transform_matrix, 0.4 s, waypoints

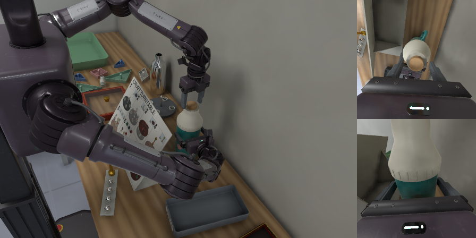R 560 -9 925, 8 98 -17, 100 -8 0, 110. L 562 6 1074, -1 0 -100, 100 10 -1, 68. Base. Camera 81 -700 1697, 40 66 -64, 89 -46 8
right matrix: 0.013 0.997 0.076 0.560 0.169 -0.077 0.983 -0.009 0.986 0.000 -0.169 0.925; gripper: 0.110
left matrix: -0.096 0.995 -0.006 0.562 0.995 0.096 -0.001 0.006 0.000 -0.006 -1.000 1.074; gripper: 0.068
base: 0.000 0.000 0.000

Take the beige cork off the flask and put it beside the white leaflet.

right matrix: 0.012 0.997 0.077 0.562 0.170 -0.078 0.982 0.006 0.985 0.001 -0.170 0.922
left matrix: -0.095 0.995 -0.006 0.562 0.995 0.095 -0.001 0.006 0.000 -0.006 -1.000 1.066
